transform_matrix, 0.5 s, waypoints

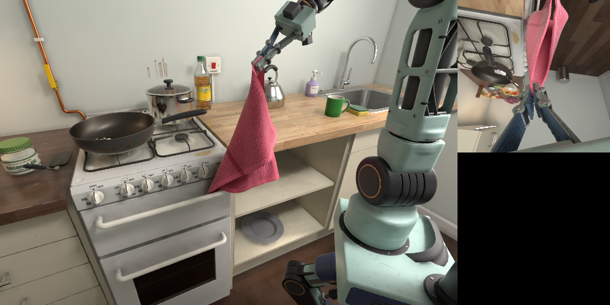R 377 -173 1208, 50 53 -68, -85 44 -28, 2. Camera 221 499 1287, 31 -83 -47, -94 -35 0
matrix: -0.152 -0.852 0.501 0.377 -0.719 0.443 0.535 -0.173 -0.678 -0.279 -0.680 1.208; gripper: 0.002

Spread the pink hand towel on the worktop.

matrix: -0.324 -0.790 0.520 0.300 -0.609 0.595 0.524 -0.254 -0.724 -0.147 -0.674 1.195; gripper: 0.000
